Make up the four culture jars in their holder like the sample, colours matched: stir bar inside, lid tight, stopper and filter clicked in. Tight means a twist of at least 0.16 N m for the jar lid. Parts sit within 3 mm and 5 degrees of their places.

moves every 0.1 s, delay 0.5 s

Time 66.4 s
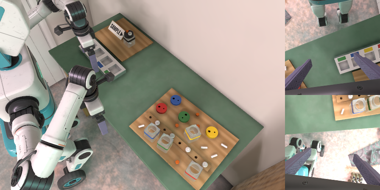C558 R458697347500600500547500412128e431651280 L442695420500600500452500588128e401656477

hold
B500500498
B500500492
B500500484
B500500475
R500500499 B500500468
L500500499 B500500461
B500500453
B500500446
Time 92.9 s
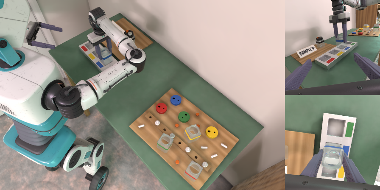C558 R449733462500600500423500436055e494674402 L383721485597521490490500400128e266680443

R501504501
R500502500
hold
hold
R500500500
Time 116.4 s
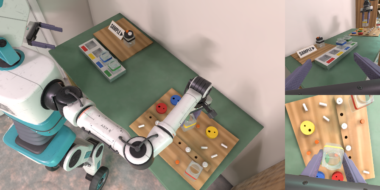C558 R550722358501600500409501459055e500664302 L383721485597521490490500400128e266680443

R464492533501496501500
R463492532500495500500
R462493532500495500500
R461495532500496501500
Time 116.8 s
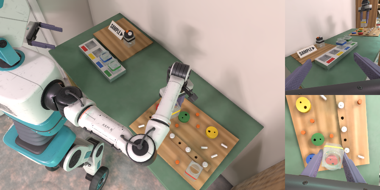C558 R531720374500600499412500452055e504665307 L383721485597521490490500400128e266680443

R462496535500496501500
R464496537500496501500e513501543 Le500499500
R464495539501496501500
R463494539501496500500
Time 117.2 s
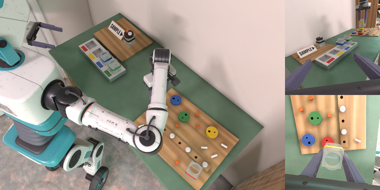C558 R517717387501600500415501447055e508666314 L383721485597521490490500400128e266680443

R462495539500497500500
R463495540500497500500
R465497538e496496550 Le500500500
R466499535501498501500e493488543
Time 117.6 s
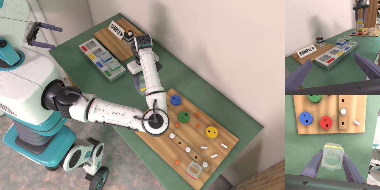C558 R499715404500600499419500441055e515667336 L383721485597521490490500400128e266680443

R467499536e490487543
R468499538e487485543
R468499539501499500500e483485543
R468499539
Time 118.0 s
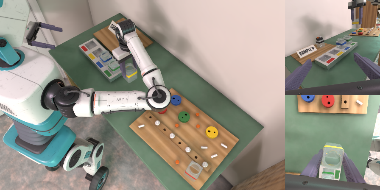C558 R484713419500600499422500438055e516668355 L383721485597521490490500400128e266680443

R468498540
R469499542
R470501542
R471502542
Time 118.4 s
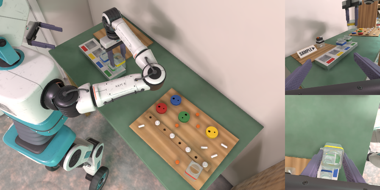C558 R470712435500600499423499436055e511662375 L383721485597521490490500400128e266679443

R471502542
R472501540
R476501534
R481502526
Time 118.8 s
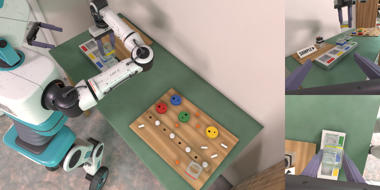C558 R455712452500600499423499436055e500659395 L383721485597521490490500400128e266680443

R488507517
R495515509
R499524503
R500530500
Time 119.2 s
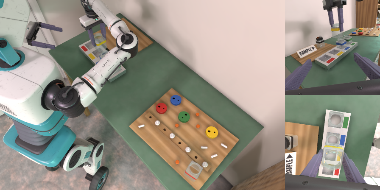C558 R442712470500600499423499436055e485659410 L383721485597521490490500400128e266680443

R500530500
R499526501
R500518501
R500511500
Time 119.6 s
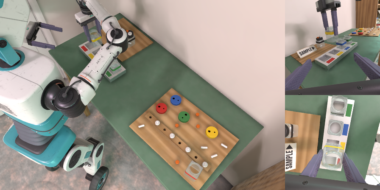C558 R436716478500600500423500436055e477660416 L383721485597521490490500400128e266680443

R500507499
R500506500
R500504500
hold
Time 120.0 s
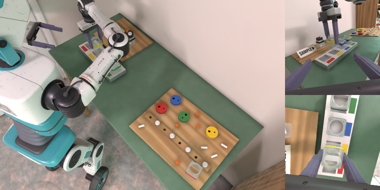C558 R436728478500600500423500436055e477666416 L383721485597521490490500400128e266680443

hold
hold
R500502500
R501504499
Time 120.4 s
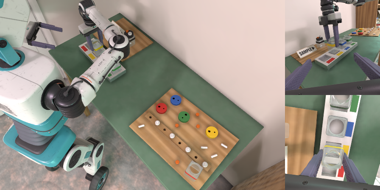C558 R436732478500600500423500436055e478668416 L383721485597521490490500400128e266680443

R501505499500501500500
R500505500
hold
hold
hold
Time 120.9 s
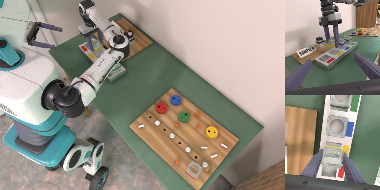C558 R436733478500600500423500436055e478668416 L383721485597521490490500400128e266680443

R500501500
R500499500
hold
R499500501500499500500
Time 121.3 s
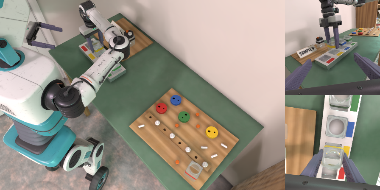C558 R436735478500600500423500437055e478669416 L383721485597521490490500400128e266680443

R499501501
R499503501
hold
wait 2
R500503500
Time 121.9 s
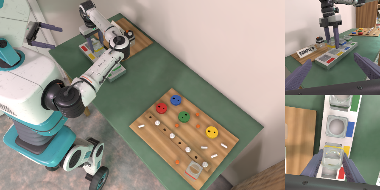C558 R436735478500600500423500436055e478669416 L383721485597521490490500400128e266680443

R499506500
R499508501
R499507501
hold
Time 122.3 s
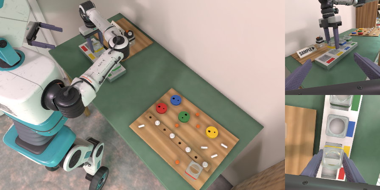C558 R436735478500600500423500436055e477669416 L383721485597521490490500400128e266680443

hold
hold
R499500501501500501523
hold
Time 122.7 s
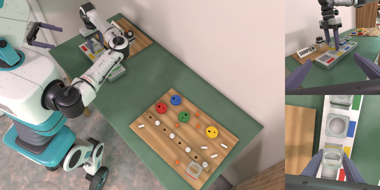C558 R436738478500600499423500436055e477670416 L383721485597521490490500400128e266680443

hold
R499500501500500500500
hold
hold
hold
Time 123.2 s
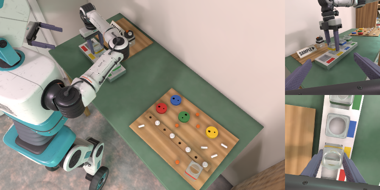C558 R436738478500600500423500436055e477671416 L383721485597521490490500400128e266680443

hold
hold
hold
R500492500
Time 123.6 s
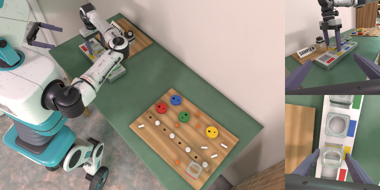C558 R436739479500600500423500436078e477671416 L383721485597521490490500400128e266680443

R500483500
R501474500
R503470499
R505473495
R507480489
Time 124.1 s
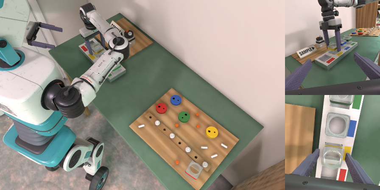C558 R436738479500600500423500436078e477671416 L383721485597521490490500400128e266680443

R512488480500499500500
R518494471
R524499464499499500500
R527500461499498500500
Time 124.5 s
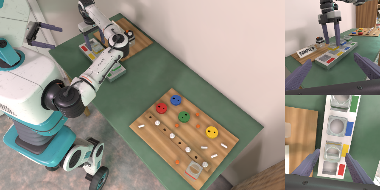C558 R436728479500600500423500436078e478666416 L383721485597521490490500400128e266680443

R529501460
R530501460499498500500
R529500458
R528500456499498500500
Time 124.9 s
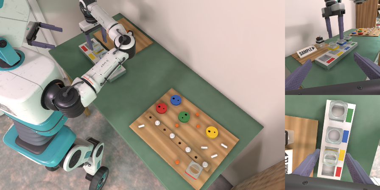C558 R442722470500600501424501435078e486663410 L383721485597521490490500400128e266680443

R528500454
R529500454499498500500
R530501456
R530502456499498500500e513500446
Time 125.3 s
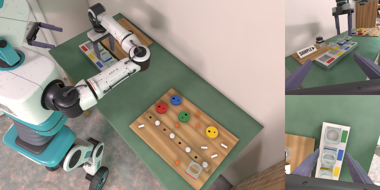C558 R454722453500600501426501433078e501665395 L383721485597521490490500400128e266680443

R529502455e509499443
R529502456499498500500
R529501457498498500500
R529500458
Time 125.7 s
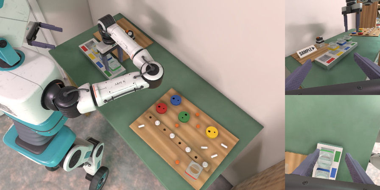C558 R467722434500600501427501431078e512666374 L383721485597521490490500400128e266680443

R529501457499499500500
R529502455499498500500
R529502455499498500500
R529502456499498500500
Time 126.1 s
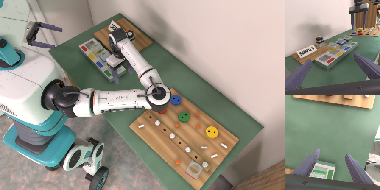C558 R480723415500600501429501429078e516666349 L383721485597521490490500400128e266680443

R529500458
R529499460500498499500
R528499460e475503465
R528500459499498500500e475505471
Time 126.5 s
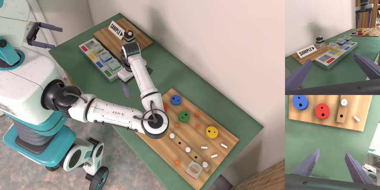C558 R493723396500600500431500428078e512667323 L383721485597521490490500400128e266680443

R530499459e477503476
R532497458499499500500e478501479
R530496458500498499500e479501481
R527497457e479495483
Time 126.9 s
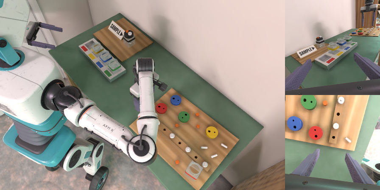C558 R505723377500600501433500426078e501667302 L383721485597521490490500400128e266680443

R528498456499498499500e481489486 Le501499501
R531499456e486491490
R531500456499498500500e491498494
R530501456e494499496
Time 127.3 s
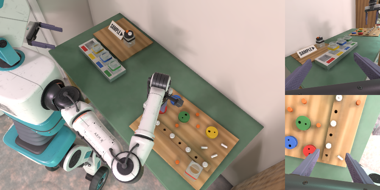C558 R520723357499600501435500424078e488668289 L383721485597521490490500400128e266680443

R530501456499498499500e497500498
R530501457e500500500
R529501460499498499500
R527502464
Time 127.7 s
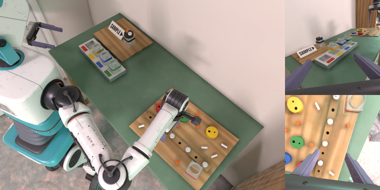C558 R533722338500600501437500422078e481666284 L383721485597521490490500400128e266680443

R523504471
R517509478499499499500
R510518486
R505525492e501508500
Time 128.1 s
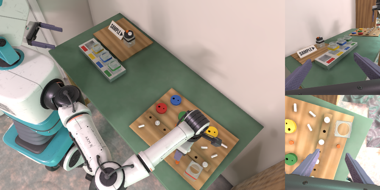C558 R545722321500600501439500421078e481666284 L383721485597521490490500400128e266679443

R502526497
R501523500500500500500
R500518501
R501513501
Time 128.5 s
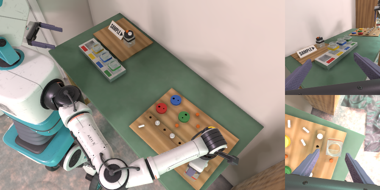C558 R555725307500600500441500419078e483665285 L383721485597521490490500400128e266679443

R500507500
R500502500
hold
hold
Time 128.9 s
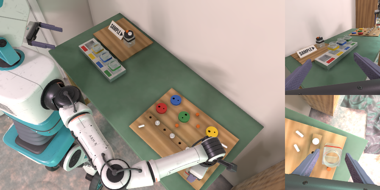C558 R556736305500600500441500419078e484668286 L383721485597521490490500400128e266680443

R500500500500500500495
hold
R500500500500500500495
hold
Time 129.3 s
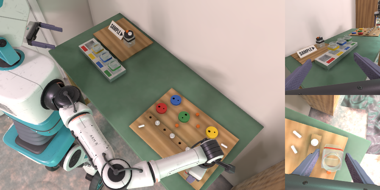C558 R556739305500600500441500419078e484668286 L383721485597521490490500400128e266680443

R500500500500500500495
hold
R500500500500500500495
hold
R500500500500500500495
hold
